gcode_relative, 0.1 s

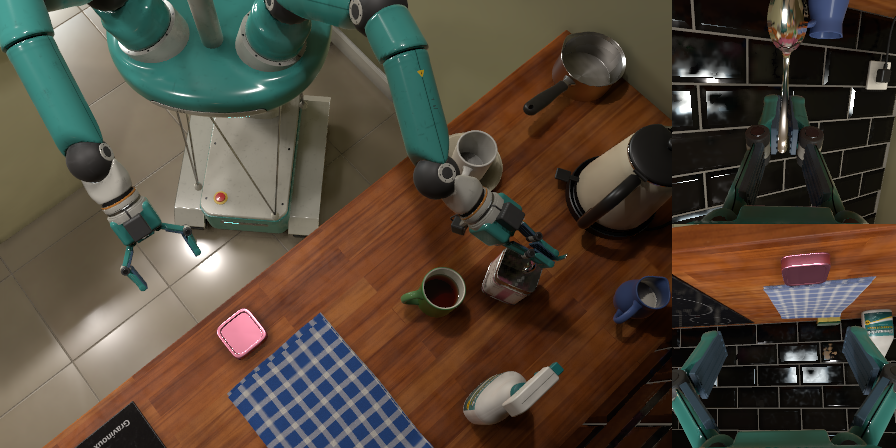R 656 47 133, 58 49 -65, -64 77 1, 96. L 598 679 210, 38 84 -38, -91 41 -1, 7. Camera 888 349 1139, -32 -2 -95, -8 100 1

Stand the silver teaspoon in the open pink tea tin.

T2 G91 G1 X-0.4 Y0.0 Z-7.4 A0.0 B0.0 C0.0 S0.0
